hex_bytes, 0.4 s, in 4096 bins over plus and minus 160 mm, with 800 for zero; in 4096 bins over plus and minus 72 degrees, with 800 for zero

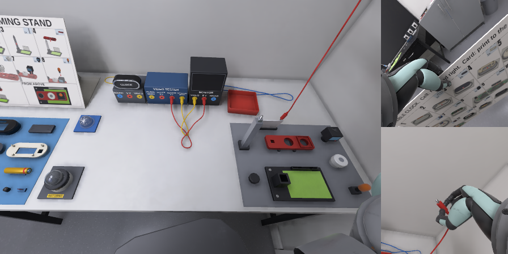R 326 25 453, -11 90 43, 36 -37 86, 1, tips 15 29 90, 15 48 92, 5 37 53. L -562 551 -431, 1 100 0, 97 -1 24, 0, tips 13 -38 104, 17 -48 105, 5 -48 105. Base. Head -14 46. Camera 1318, 3 82 57, 100 -4 0

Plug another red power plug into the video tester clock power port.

8077EA7EB7F97F0809FFF80080080080B7EB7E780080D7F4800800800800800800FFF800800800800800800800800800800800800800800
